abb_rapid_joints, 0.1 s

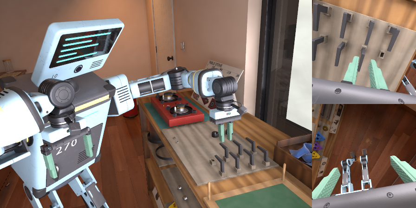R joints 136 45 -77 126 -63 103 -95, 352 -175 1110, 0 0 -100, 0 -100 0, 110. L joints -52 133 83 77 98 -90 -6, 598 344 1010, 6 -5 -100, -58 -81 0, 24. Torso joints 413. Base. Camera 929 -491 1479, -59 74 -33, 79 60 -8
T_ROB_R: MoveAbsJ [135.8,45.4,-77.4,125.7,-62.6,102.6,-95.0], vmax, fine, tool0;
T_ROB_R: g_MoveTo 110.0;
T_ROB_L: MoveAbsJ [-51.7,132.6,82.8,76.9,98.3,-89.5,-6.3], vmax, fine, tool0;
T_ROB_L: g_MoveTo 23.6;
Set_torso [412.7];
Set_base [0.0,0.0,0.0];

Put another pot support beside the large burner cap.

T_ROB_R: MoveAbsJ [136.7,45.3,-76.9,125.4,-61.9,103.1,-94.9], vmax, fine, tool0;
T_ROB_L: MoveAbsJ [-50.6,132.4,79.0,77.9,99.4,-86.1,-8.5], vmax, fine, tool0;
Set_torso [408.1];
